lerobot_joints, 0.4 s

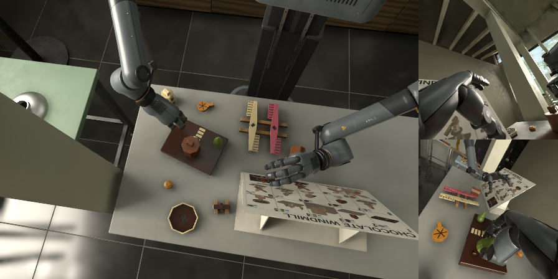R joints -14 71 -23 110 107 -43 -69, 342 -298 93, -7 17 -98, 41 90 12, 17, tips 16 27 123, 25 61 125, 6 60 124, -13 42 57. L joints 11 42 -70 86 35 53 14, 435 29 152, 38 -86 -34, -43 16 -89, 96, tips 17 13 122, 29 -106 123, 6 -107 125, -18 -107 121. Torso joints 858. Base. Camera 647 -84 957, -29 -10 -95, -27 96 -2
{"right_j1.pos": -14.4, "right_j2.pos": 70.7, "right_j3.pos": -22.9, "right_j4.pos": 110.2, "right_j5.pos": 107.0, "right_j6.pos": -43.3, "right_j7.pos": -69.4, "right_grip.pos": 18, "right_thumb_x.pos": 16.0, "right_thumb_y.pos": 26.7, "right_thumb_z.pos": 123.2, "right_index_x.pos": 24.7, "right_index_y.pos": 60.6, "right_index_z.pos": 124.8, "right_middle_x.pos": 5.6, "right_middle_y.pos": 60.0, "right_middle_z.pos": 124.0, "right_ring_x.pos": -13.5, "right_ring_y.pos": 41.9, "right_ring_z.pos": 57.0, "left_j1.pos": 10.7, "left_j2.pos": 42.2, "left_j3.pos": -70.4, "left_j4.pos": 86.4, "left_j5.pos": 34.5, "left_j6.pos": 52.9, "left_j7.pos": 14.3, "left_grip.pos": 100, "left_thumb_x.pos": 16.9, "left_thumb_y.pos": 12.7, "left_thumb_z.pos": 121.9, "left_index_x.pos": 29.1, "left_index_y.pos": -106.0, "left_index_z.pos": 123.5, "left_middle_x.pos": 5.6, "left_middle_y.pos": -107.0, "left_middle_z.pos": 124.6, "left_ring_x.pos": -18.0, "left_ring_y.pos": -107.0, "left_ring_z.pos": 121.0, "t1.pos": 857.6, "forward.pos": 0.0, "left.pos": 0.0, "turn_left.pos": 0.0}

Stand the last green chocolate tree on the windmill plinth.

{"right_j1.pos": -14.9, "right_j2.pos": 70.4, "right_j3.pos": -29.5, "right_j4.pos": 113.7, "right_j5.pos": 92.0, "right_j6.pos": -33.8, "right_j7.pos": -65.0, "right_grip.pos": 2, "right_thumb_x.pos": 17.4, "right_thumb_y.pos": 38.7, "right_thumb_z.pos": 120.4, "right_index_x.pos": 23.8, "right_index_y.pos": 53.1, "right_index_z.pos": 122.3, "right_middle_x.pos": 5.6, "right_middle_y.pos": 55.7, "right_middle_z.pos": 122.2, "right_ring_x.pos": -13.3, "right_ring_y.pos": 41.5, "right_ring_z.pos": 57.3, "left_j1.pos": 10.7, "left_j2.pos": 42.2, "left_j3.pos": -70.4, "left_j4.pos": 86.4, "left_j5.pos": 34.5, "left_j6.pos": 52.9, "left_j7.pos": 14.2, "left_grip.pos": 100, "left_thumb_x.pos": 16.8, "left_thumb_y.pos": 12.6, "left_thumb_z.pos": 122.0, "left_index_x.pos": 29.1, "left_index_y.pos": -106.0, "left_index_z.pos": 123.5, "left_middle_x.pos": 5.6, "left_middle_y.pos": -106.9, "left_middle_z.pos": 124.6, "left_ring_x.pos": -18.0, "left_ring_y.pos": -107.0, "left_ring_z.pos": 121.0, "t1.pos": 857.6, "forward.pos": -0.1, "left.pos": 0.0, "turn_left.pos": 0.0}
